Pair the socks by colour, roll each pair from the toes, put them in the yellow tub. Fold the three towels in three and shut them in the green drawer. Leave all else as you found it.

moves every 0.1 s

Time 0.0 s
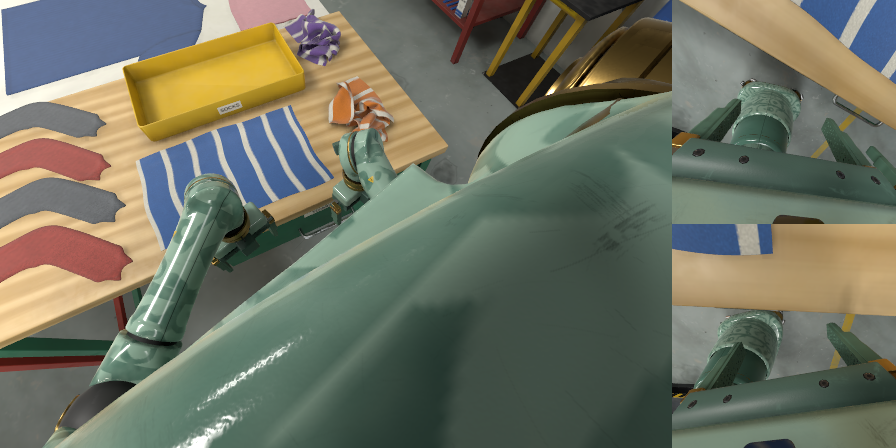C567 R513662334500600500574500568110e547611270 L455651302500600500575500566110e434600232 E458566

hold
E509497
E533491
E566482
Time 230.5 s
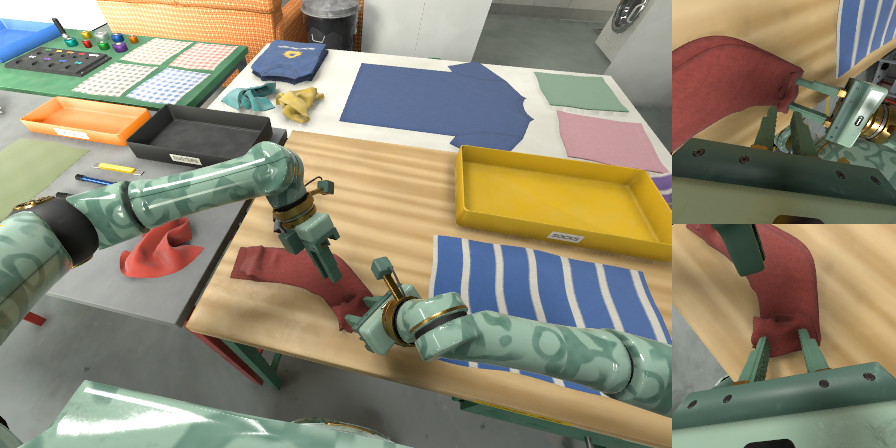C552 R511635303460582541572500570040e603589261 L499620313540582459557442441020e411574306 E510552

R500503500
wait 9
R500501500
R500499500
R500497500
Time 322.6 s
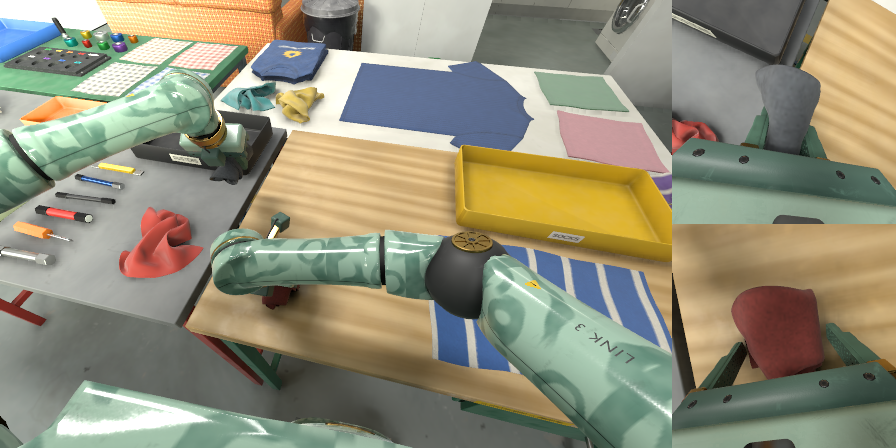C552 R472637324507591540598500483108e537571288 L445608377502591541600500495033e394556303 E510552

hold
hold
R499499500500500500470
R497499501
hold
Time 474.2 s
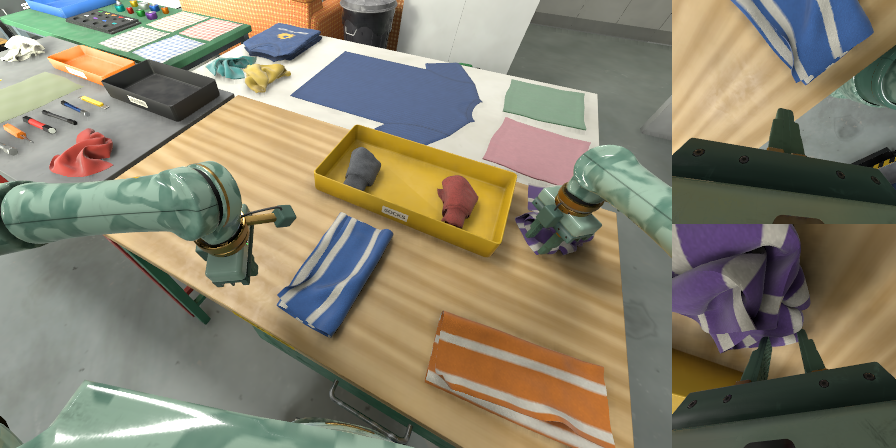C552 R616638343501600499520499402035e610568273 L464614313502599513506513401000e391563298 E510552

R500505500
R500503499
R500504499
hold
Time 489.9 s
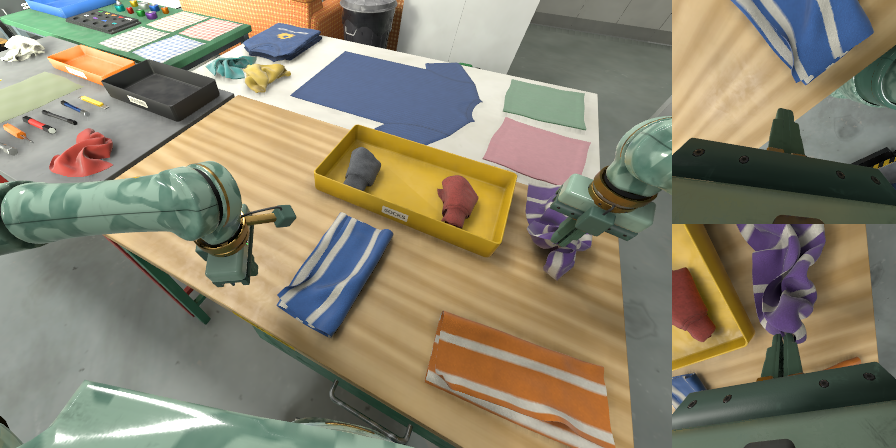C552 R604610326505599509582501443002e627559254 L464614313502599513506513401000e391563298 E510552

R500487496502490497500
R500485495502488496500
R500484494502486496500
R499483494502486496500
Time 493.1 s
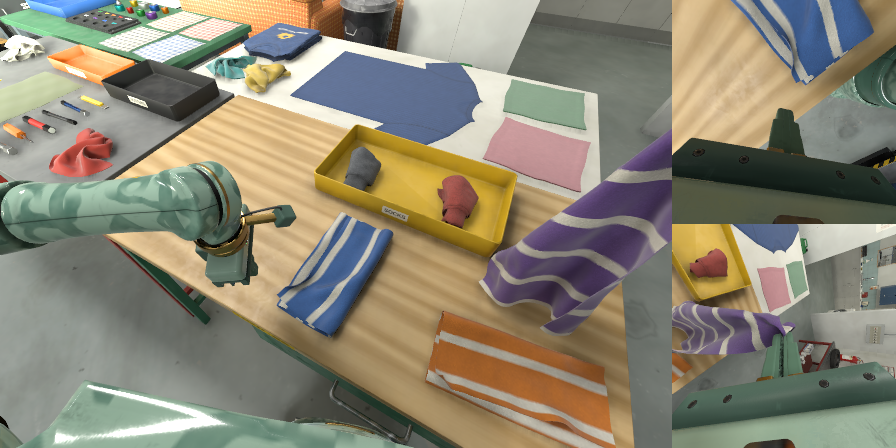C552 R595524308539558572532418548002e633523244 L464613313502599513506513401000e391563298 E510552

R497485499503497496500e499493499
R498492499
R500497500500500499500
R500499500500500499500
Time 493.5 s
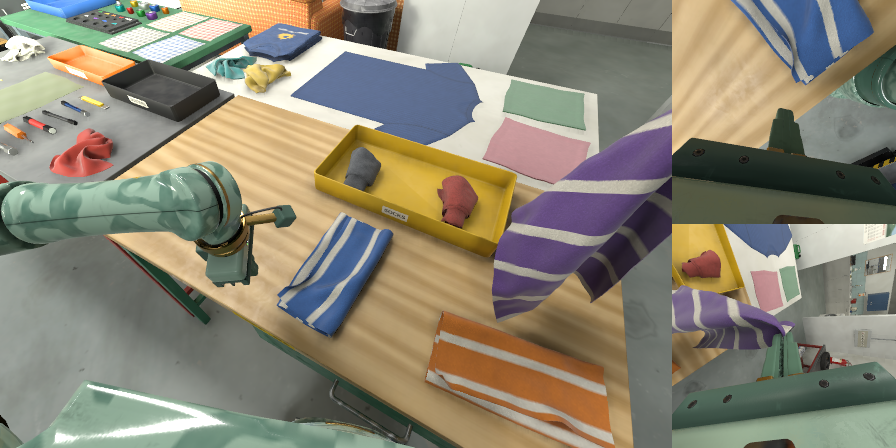C552 R594519308540553575525415547002e633521244 L464614313502599513506513401000e391563298 E510552

hold
hold
hold
hold
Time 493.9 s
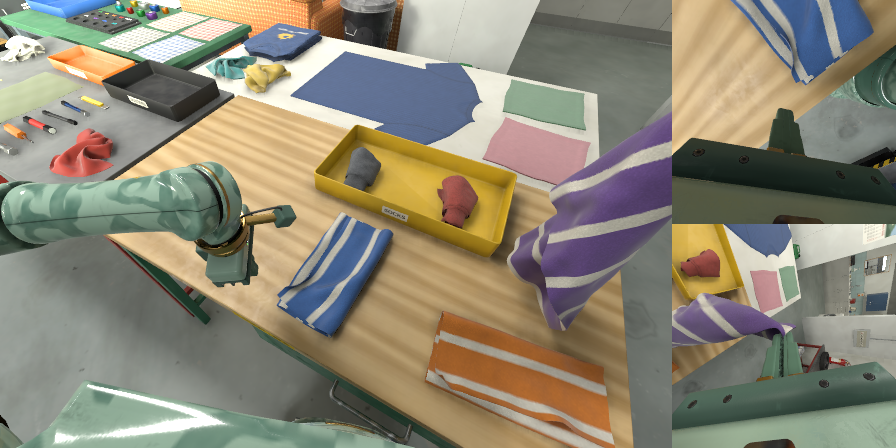C552 R594519307540553575525415547002e633521244 L464614313502599513506513401000e391563298 E510552

hold
hold
hold
hold
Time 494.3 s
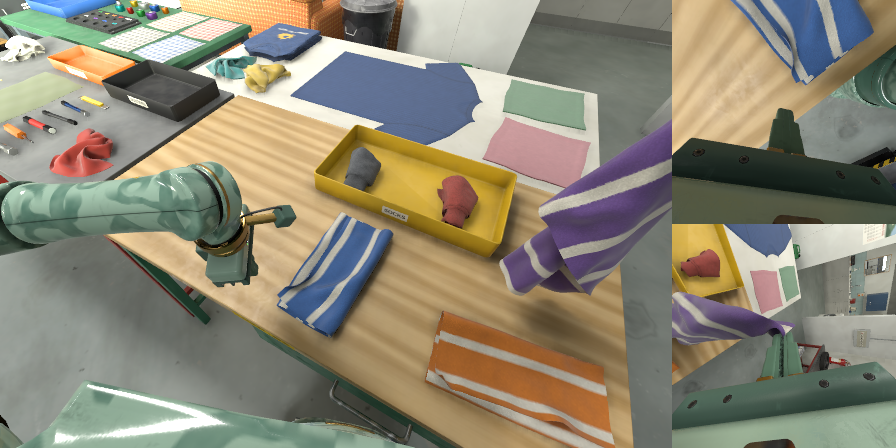C552 R594519307540553575525415547002e633521244 L464614313502599513506513401000e391563298 E510552

hold
hold
hold
hold
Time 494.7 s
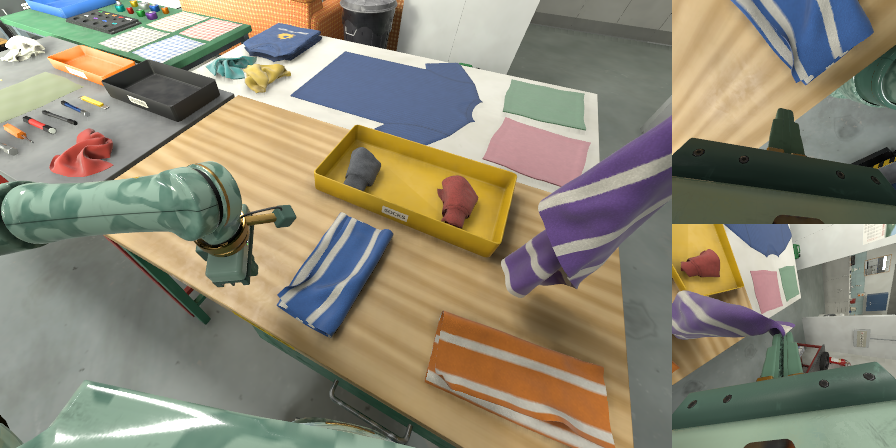C552 R594519307540553575525415547002e633521244 L464614313502599513506513401000e391563298 E510552

hold
hold
hold
hold
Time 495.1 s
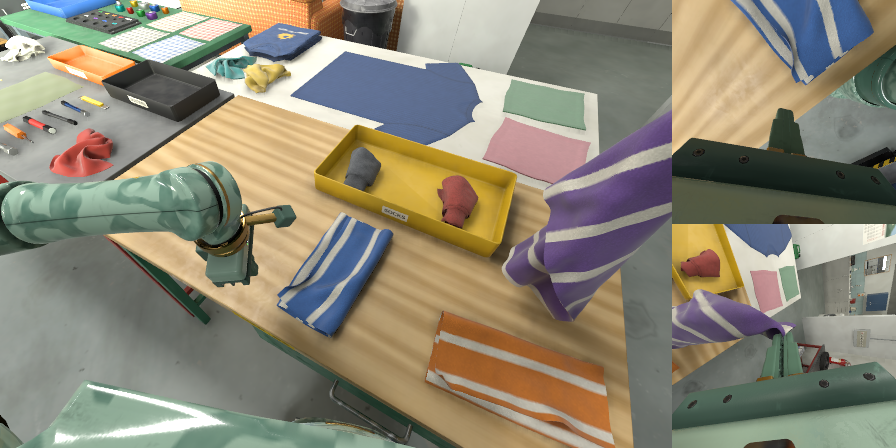C552 R594519307540553575525415547002e633521244 L464614313502599513506513401000e391563298 E510552

hold
hold
hold
hold
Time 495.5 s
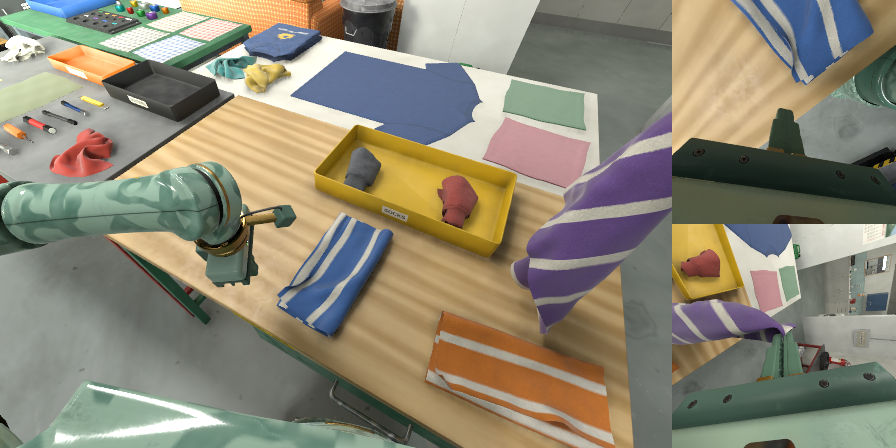C552 R594519307540553575525415547002e633521244 L464614313502599513506513401000e391563298 E510552

hold
hold
hold
hold
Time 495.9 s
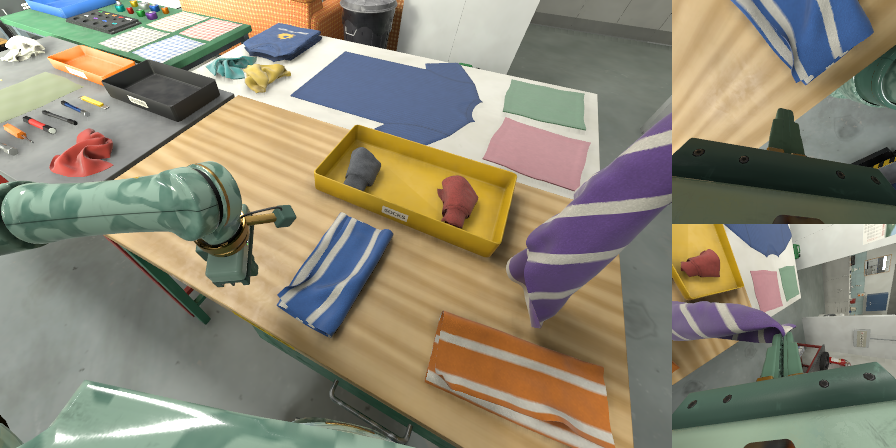C552 R594519307540553575525415547002e633521244 L464614313502599513506513401000e391563298 E510552

hold
hold
hold
hold
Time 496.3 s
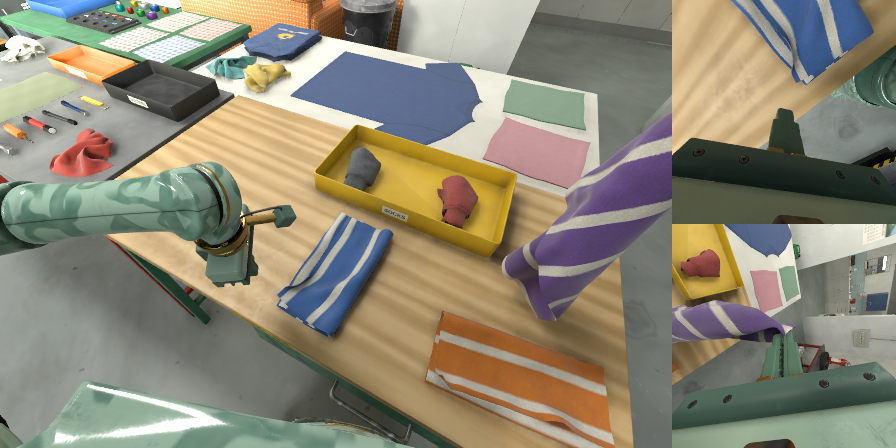C552 R594519307540553575525415547002e633521244 L464614313502599513506513401000e391563298 E510552

hold
hold
hold
hold
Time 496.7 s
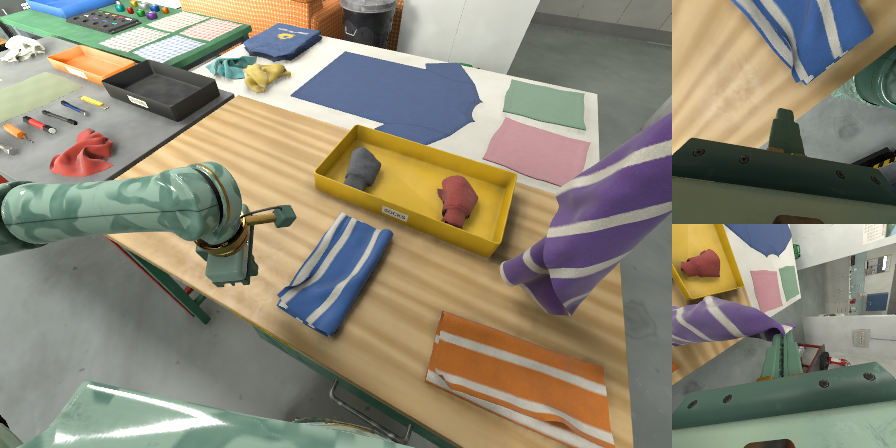C552 R594519307540553575525415547002e633521244 L464614313502599513506513401000e391563298 E510552

hold
hold
hold
hold
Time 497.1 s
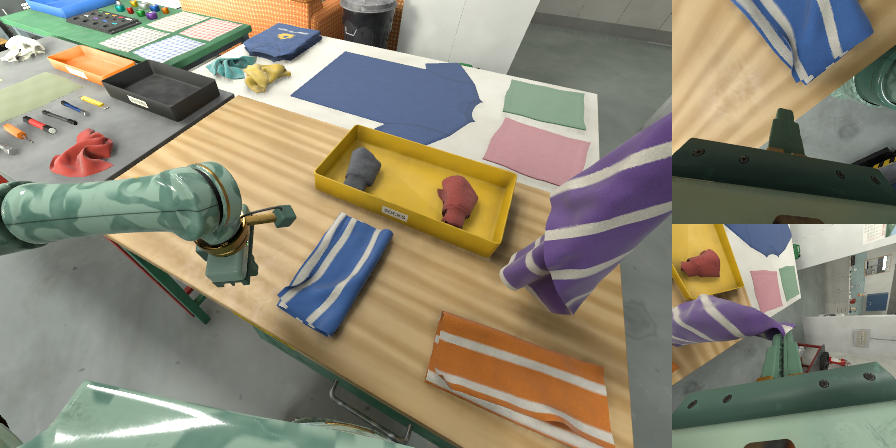C552 R594519307540553575525415547002e633521244 L464614313502599513506513401000e391563298 E510552

hold
hold
hold
hold
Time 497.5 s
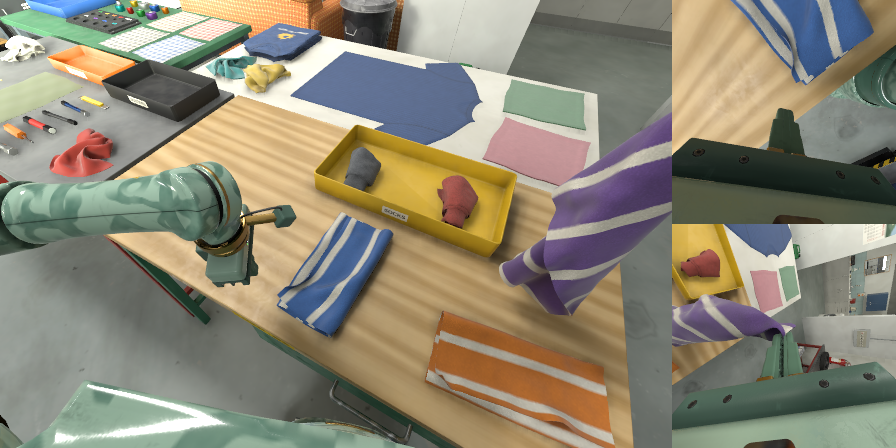C552 R594519307540553575525415547002e633521244 L464614313502599513506513401000e391563298 E510552

hold
hold
hold
hold
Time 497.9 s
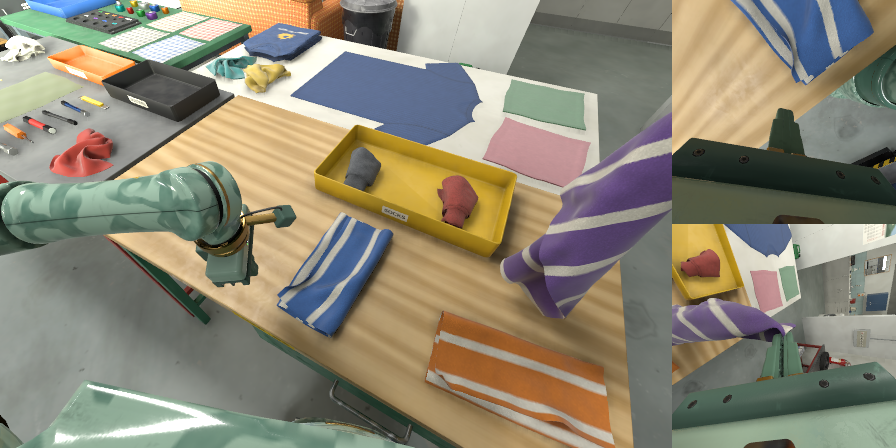C552 R594519307540553575525415547002e633521244 L464614313502599513506513401000e391563298 E510552

hold
hold
hold
hold
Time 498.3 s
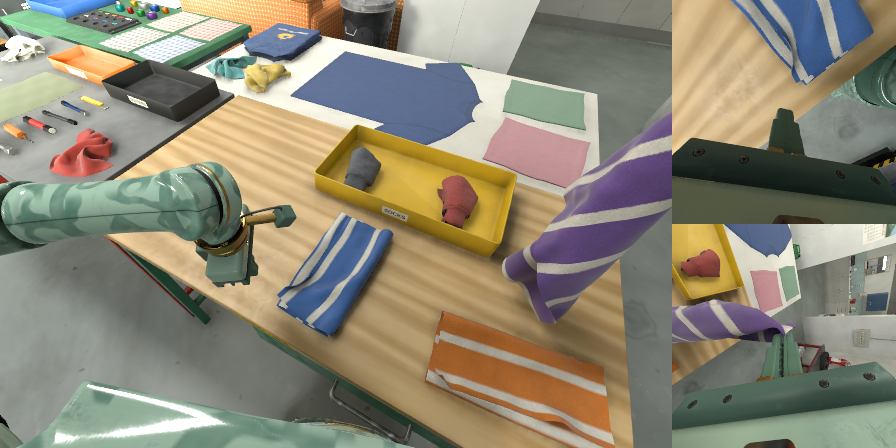C552 R594519307540553575525415547002e633521244 L464614313502599513506513401000e391563298 E510552

hold
hold
hold
hold
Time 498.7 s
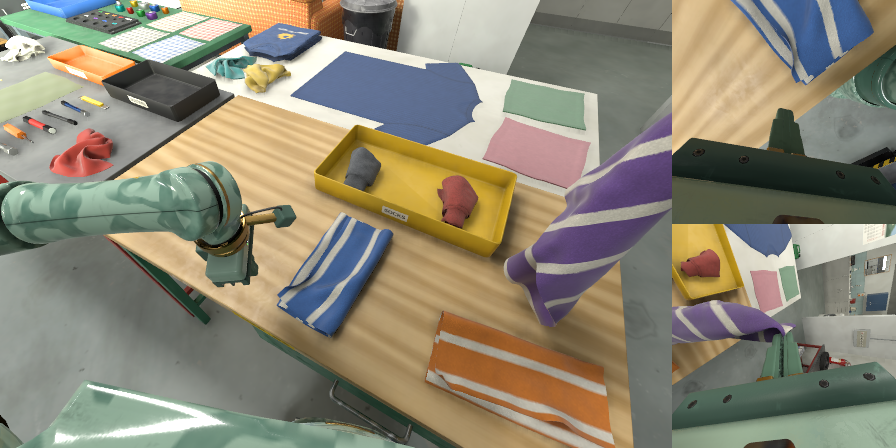C552 R594519307540553575525415547002e633521244 L464614313502599513506513401000e391563298 E510552

hold
hold
hold
hold
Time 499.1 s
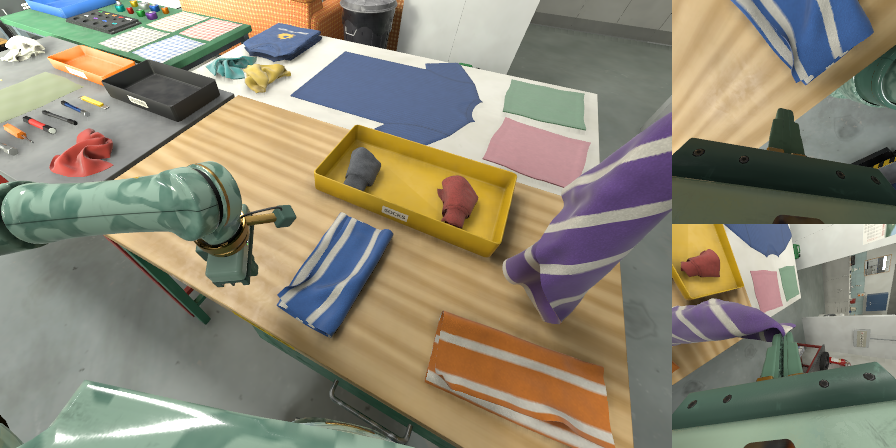C552 R594519307540553575525415547002e633521244 L464614313502599513506513401000e391563298 E510552

hold
hold
hold
R499496500501498500500 L502496500500500497540
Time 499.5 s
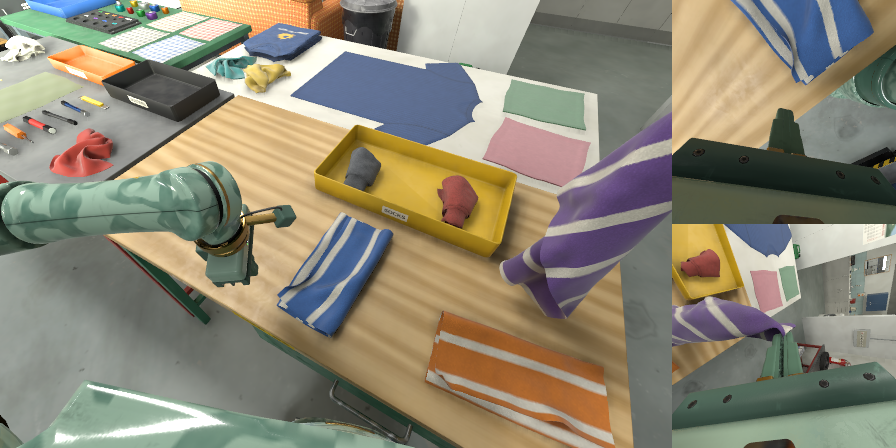C552 R594519307540553575525415547002e633521244 L464614313502599513506513401000e391563298 E510552

R499491500502496500500 L503491501499501494540
R498489500502495499500 L504488501499501492540
R497488500502495499500 L506487502499501490530
R496486501503494499500 L507486502498501489500
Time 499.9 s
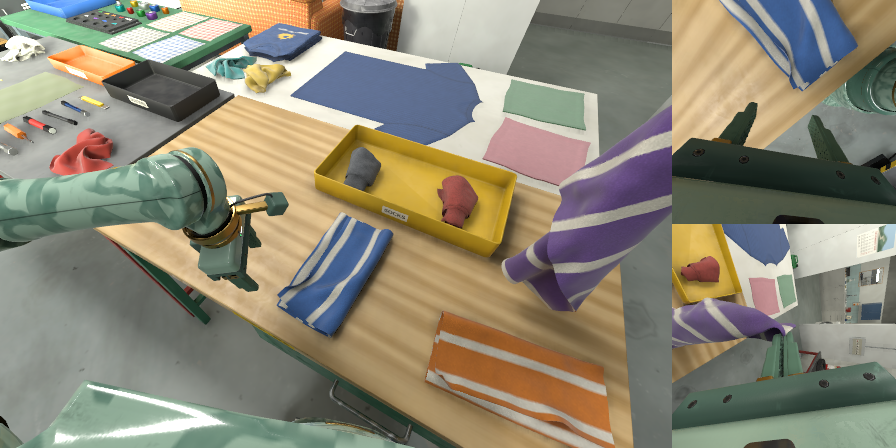C552 R593515308535551579521414546002e633522243 L466609314514598512506511401070e387561295 E510552

R495485501504493499500 L507484502498501488500
R495485501504492499500 L508483502498501487500
R495485501504492499500 L509482503498501487500
R494486501504491499500 L510481503498501487500
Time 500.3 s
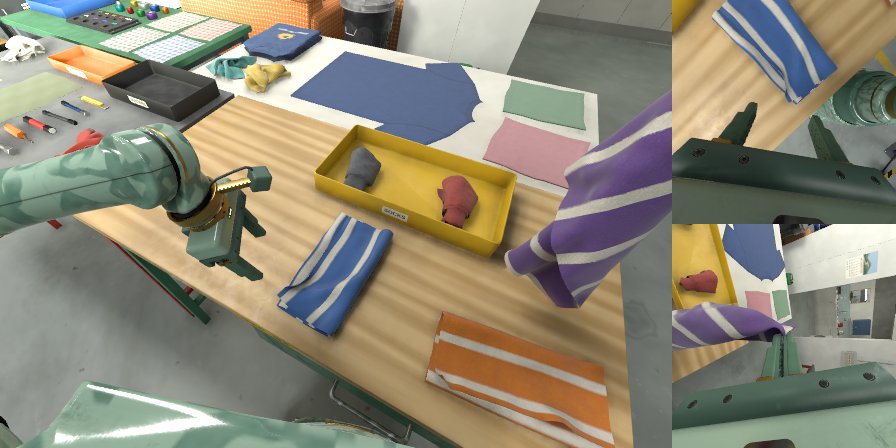C552 R591508309527545585514411543002e633524244 L470602315532594508506506400070e383559291 E510552

R494487502504491499500 L510481503498501487500
R494488502504491499500 L509482503498501487500
R493489502504491499500 L510482503498501487500
R493491502504491499500 L510482502499501488500
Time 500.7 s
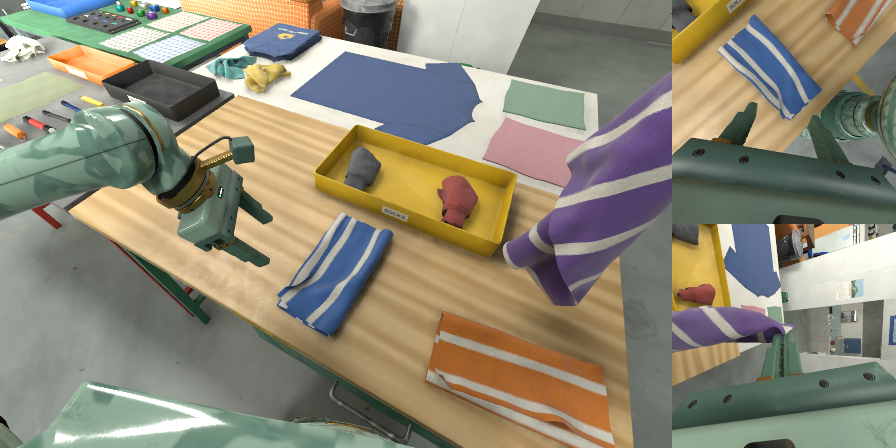C552 R588503310515540590507408539002e634526244 L474593316550586504506502400070e380557288 E510552

R492493502504491499500 L509483502499501489500
R491495503504490500500 L510483503500501488500
R489495504503490501500 L511483504500500488500
R486495505503489501500e499512508 L513482504500500488500
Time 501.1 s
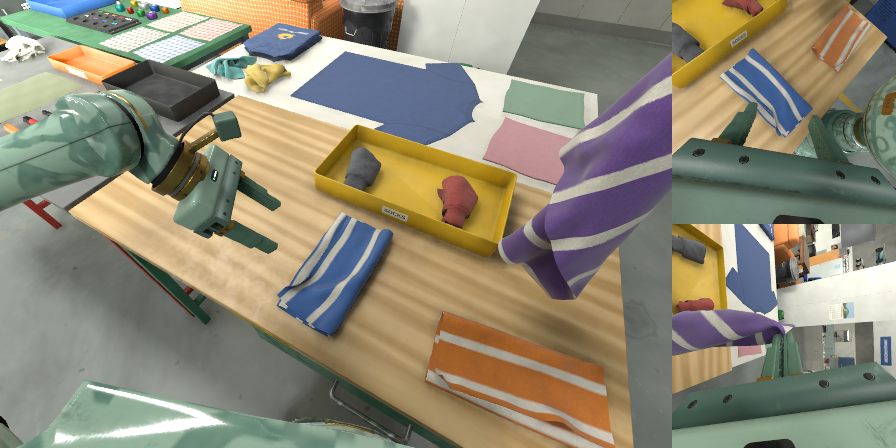C552 R584500311502535594501406535002e634531245 L479586318565576503505500400070e378557286 E510552

R484496506503487501500e497514511 L514481504501500488500
R483497506503486501500e496515512 L515480504501500488500
R482496506504487501500 L516480504501501488500
R480496507504487501500 L516481504501501488500
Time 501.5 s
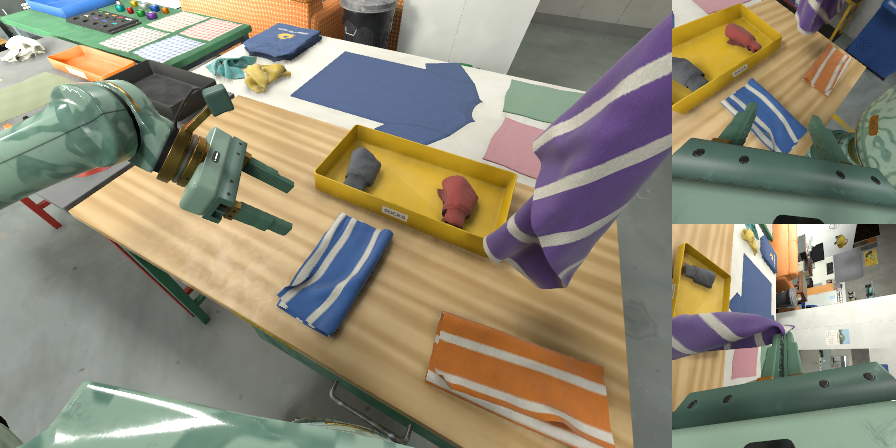C552 R577499314482531594496405530002e632537251 L485577320577563503504500400070e379559287 E510552

R480496508504486501500 L515481504500500488500
R480496507504486501500 L515481504500500488500
R480497506503487501500 L515483503501500489500
R481497506503488501500 L514483503501500490500
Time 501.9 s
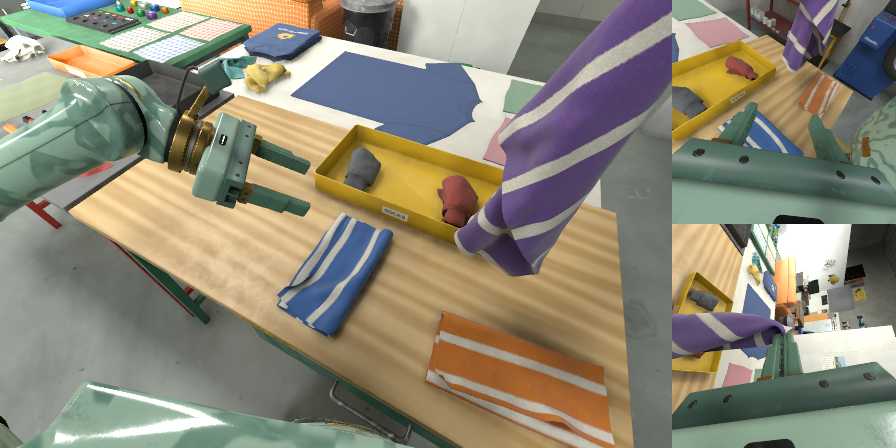C552 R568497317463526589491403524002e629542258 L492569321587549503504500400070e382562288 E510552

R482498506503489501500e488513518 L513485502501500491500
R484498505503490501500e488512517 L511487502500500492500
R486498504503492500500e490509514 L510488502500500493500
R489498503502494500500 L508491502500500494500
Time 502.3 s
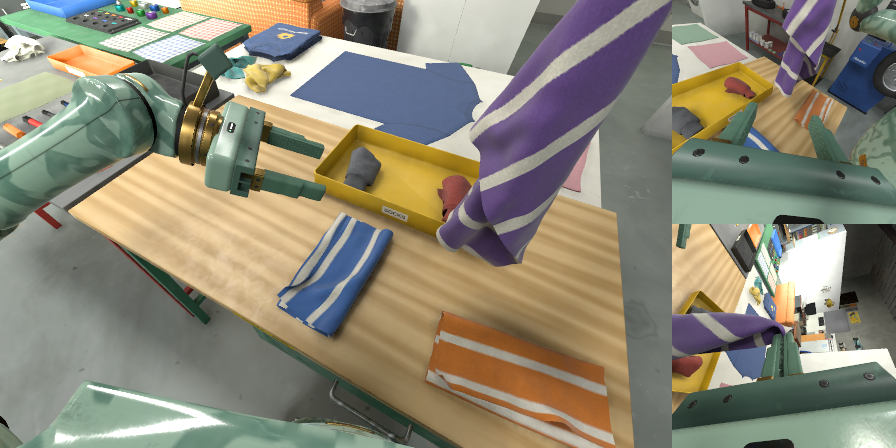C552 R561496320450522584489402519002e624547265 L497563322592538503503500400070e385565290 E510552

R492499502501495501500 L506493501500500496500
R496500501 L503496500501500498500
R498499500501499500500
hold
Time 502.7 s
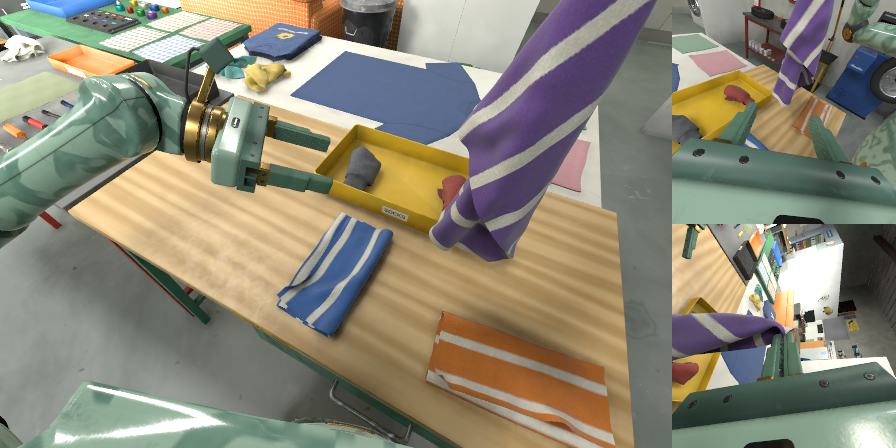C552 R558496321446520581489402517002e622548267 L499561323594534503503500400070e386567291 E510552

R500500499500500500500
hold
hold
L499500499
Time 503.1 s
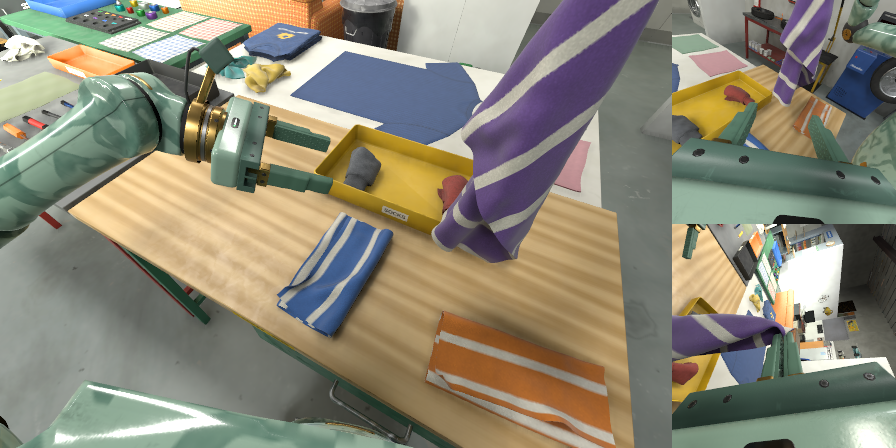C552 R559496321446521581489402517002e622548267 L499561323594534503503500400070e386567291 E510552

hold
hold
hold
hold
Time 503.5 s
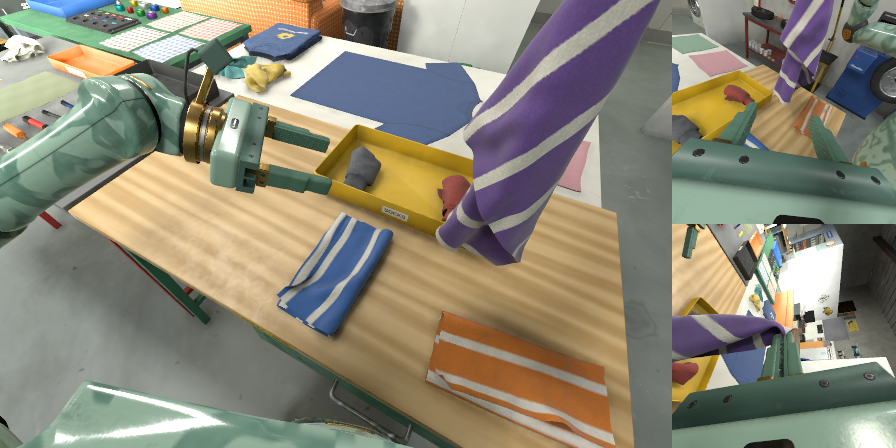C552 R559496321446521581489402517002e622548267 L499561323594534503503500400070e386567291 E510552

hold
hold
hold
hold
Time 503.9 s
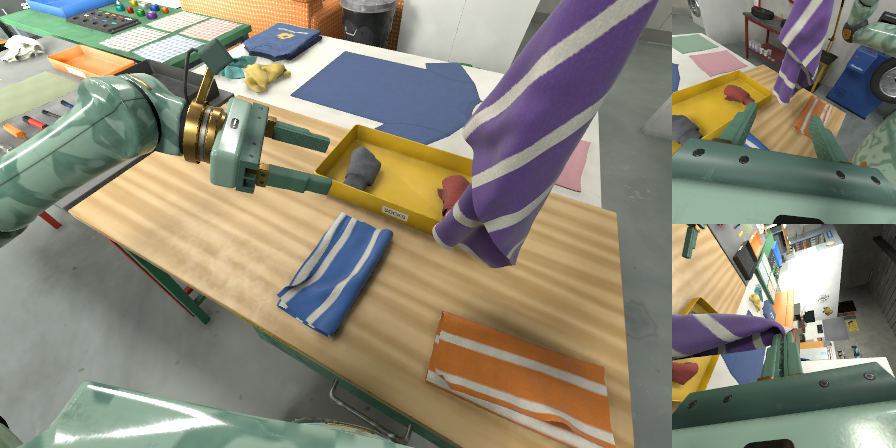C552 R559496321446521581489402517002e622548267 L499561323594534503503500400070e386567291 E510552

hold
hold
hold
hold
